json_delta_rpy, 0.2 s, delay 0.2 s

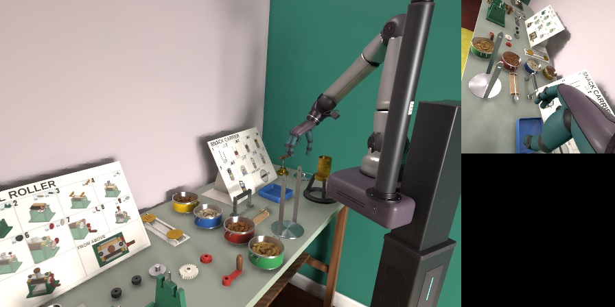R 367 102 244, 0 0 -100, 16 99 0, 60, tips 15 9 125, 24 85 126, 6 84 126, -10 40 66, -22 39 59. Base. Camera -520 848 582, 86 -42 -30, -43 -90 2

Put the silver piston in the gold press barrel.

{"arm": {"position": {"x": -9.2, "y": 45.7, "z": -2.4}}}
